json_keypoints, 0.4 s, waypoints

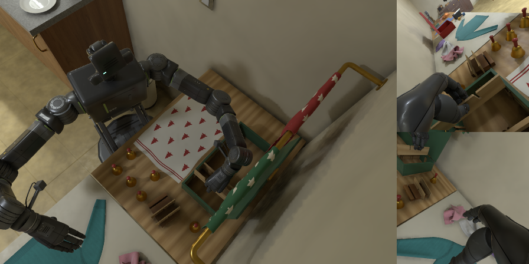R 520 -381 1062, 0 0 -100, 85 52 0, 96, tips 15 -12 123, 21 106 124, 4 106 125, -13 107 122, -28 104 102. L 630 161 917, 1 -3 -100, -19 98 -3, 0, tips 14 -40 124, 22 -55 125, 4 -53 125, -10 -43 56, -22 -42 51. Base. Camera 785 -97 2052, -32 28 -91, 54 84 7
{"right": {"points": [519.9, -381.1, 1182.3, 470.3, -411.3, 1062.3, 569.5, -351.0, 1062.3], "thumb": [15.0, -12.0, 123.1], "index": [21.1, 105.7, 124.2], "middle": [4.0, 106.3, 125.3], "ring": [-12.5, 106.8, 121.6], "little": [-28.2, 104.4, 102.2]}, "left": {"points": [629.8, 164.6, 1036.6, 628.5, 170.5, 916.3, 632.4, 150.9, 917.0], "thumb": [14.4, -39.7, 123.6], "index": [22.3, -54.7, 125.1], "middle": [3.5, -53.3, 124.6], "ring": [-10.4, -42.9, 55.7], "little": [-22.1, -41.9, 50.8]}, "base": [0.0, 0.0, 0.000]}

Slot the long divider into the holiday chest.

{"right": {"points": [519.7, -381.2, 1182.3, 470.3, -411.2, 1062.3, 569.4, -350.9, 1062.4], "thumb": [14.9, -11.9, 123.1], "index": [21.1, 105.6, 124.3], "middle": [3.9, 106.2, 125.3], "ring": [-12.6, 106.7, 121.6], "little": [-28.2, 104.3, 102.2]}, "left": {"points": [631.7, 165.8, 1030.9, 629.4, 171.6, 910.7, 633.0, 151.9, 911.3], "thumb": [14.4, -61.7, 113.6], "index": [20.8, -42.4, 120.1], "middle": [5.4, -42.6, 118.4], "ring": [-10.7, -42.4, 56.2], "little": [-21.4, -41.0, 51.4]}}
